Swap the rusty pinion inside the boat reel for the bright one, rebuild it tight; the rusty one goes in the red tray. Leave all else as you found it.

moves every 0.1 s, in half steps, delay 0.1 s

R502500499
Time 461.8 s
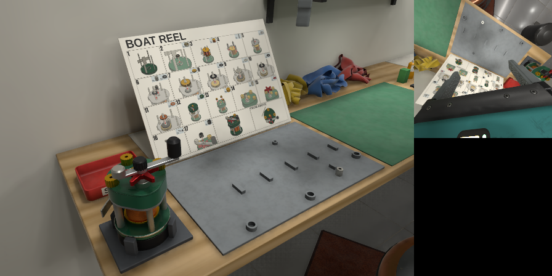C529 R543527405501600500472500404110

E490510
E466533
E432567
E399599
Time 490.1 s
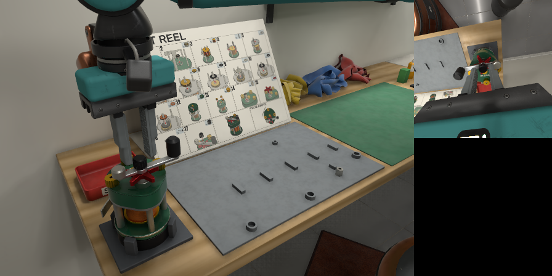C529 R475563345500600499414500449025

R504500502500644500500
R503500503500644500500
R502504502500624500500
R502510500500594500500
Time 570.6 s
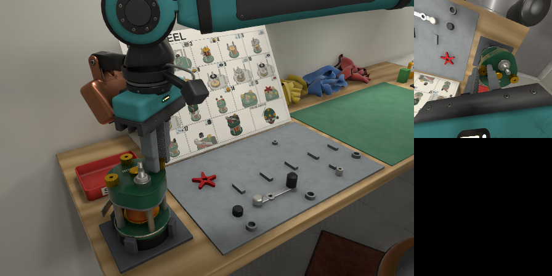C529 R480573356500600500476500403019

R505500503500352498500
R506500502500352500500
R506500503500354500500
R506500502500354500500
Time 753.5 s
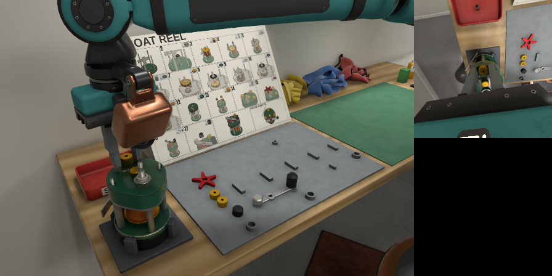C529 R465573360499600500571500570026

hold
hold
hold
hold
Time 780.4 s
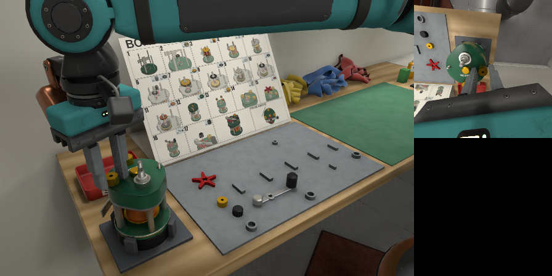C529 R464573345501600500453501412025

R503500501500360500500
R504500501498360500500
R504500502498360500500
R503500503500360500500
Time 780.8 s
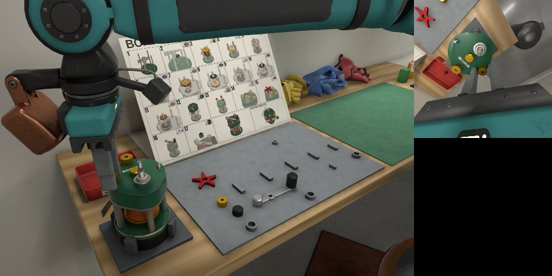C529 R464573346501600501521501402025

R501500503500360500500
R502500501500358500500
R501500501500358500500
R501500502500358500500
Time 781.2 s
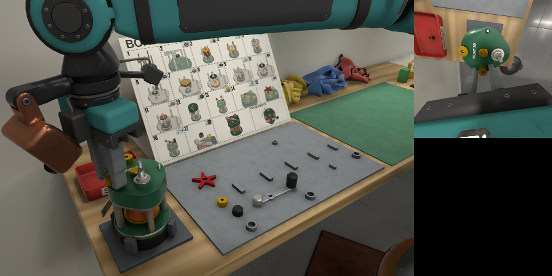C529 R464573346500600501585500447025

R503500501500360500500
R502500502500360500500
R502500502500360500500
R501500502500360500500
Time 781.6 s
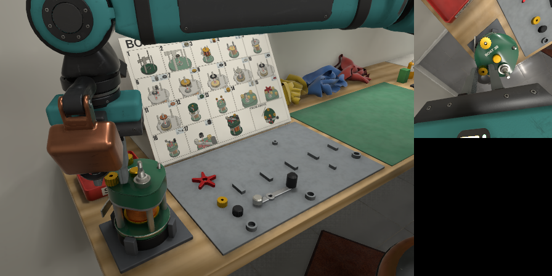C529 R463573346499600501597501524025

R502500501500360500500
R502500501500382500500
R503500500500426500500
hold
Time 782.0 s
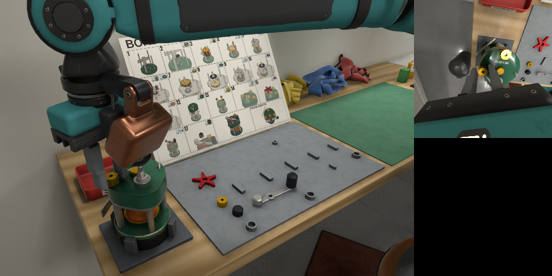C529 R463573346499600500553501585025

hold
hold
R503500501500498500500
hold
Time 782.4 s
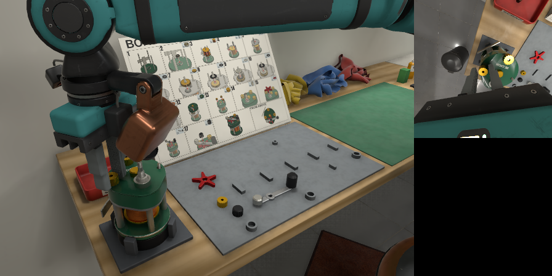C529 R463573346499600500539501592025

hold
hold
R503500503500500500489
hold
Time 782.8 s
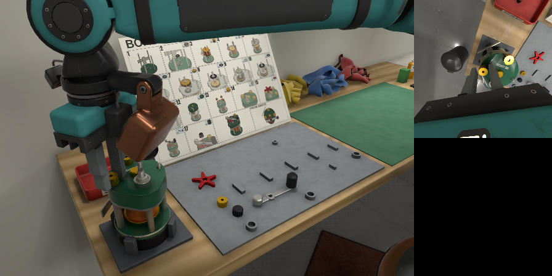C529 R463573346499600500539500592025

hold
hold
R503500501500508500495
R503500501500546500500
R503500501500588500500
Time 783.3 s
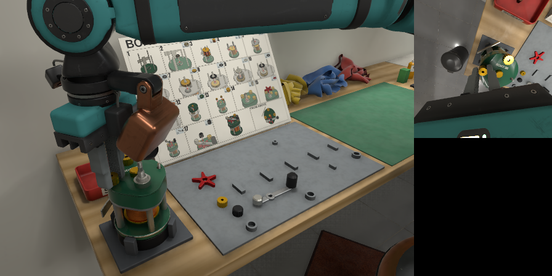C529 R463573346499600500539501592019

R503500501500620500500
R503500501500634500500
R503500500500638500500
R503500499500640500500
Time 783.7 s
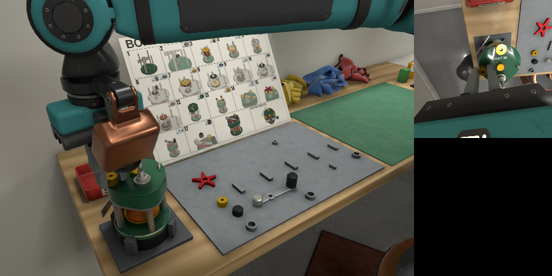C529 R463573346499600501588500548019

R504500500500640500500
R504500501500642500500
R502500500498642500500
R502500500498642500500
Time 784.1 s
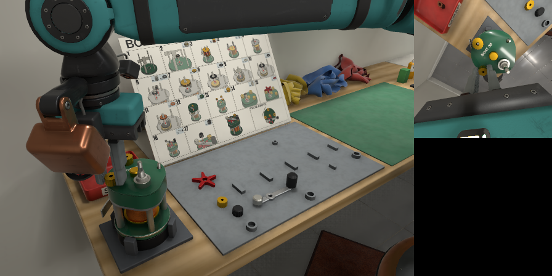C529 R464573346500600501595500470018

R503500501498640501500
R503500500500640500500
R503498500500640500500
R502498501500640500500
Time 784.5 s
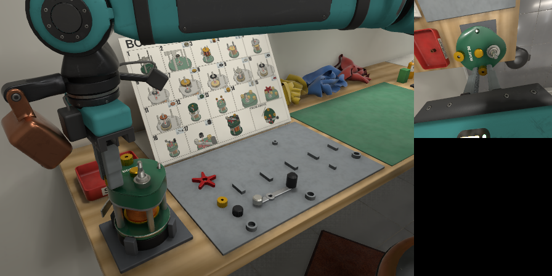C529 R464573346501600500545500411018

R502498501500640500500
R502498500500642502500
R502498500500642502500
R502498500500642502500
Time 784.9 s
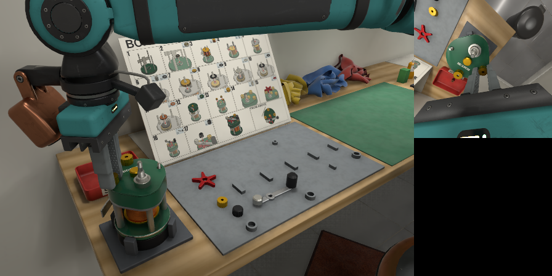C529 R464573345501600500467500405019

R503498501500640500500
R503498500500640500500
R503498500500640500500
R502496501500640500500
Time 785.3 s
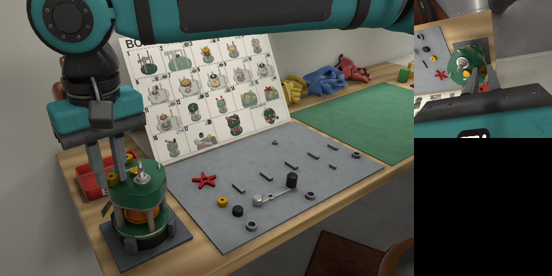C529 R464573345500600500414500449018

R502496501500642500500
R502496502500642500500
R502496502500642500500
R501498502500634500500
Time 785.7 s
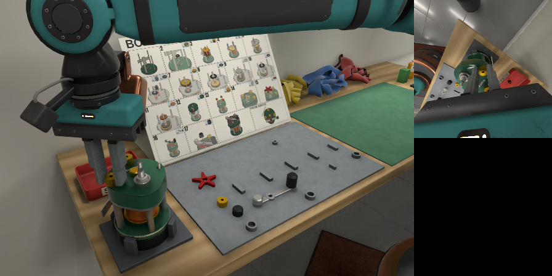C529 R463573345500600500403500526018

R501498502500596500500
hold
R501498501500520500500
hold
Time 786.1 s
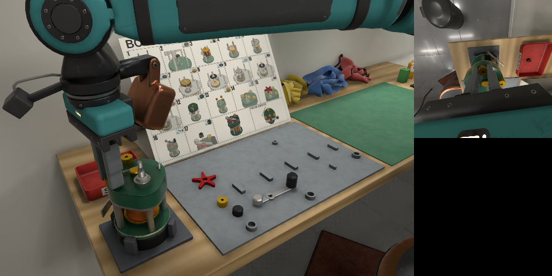C529 R463573346500600500435500576018

hold
hold
R502498501499500502515
R502498501499498502507
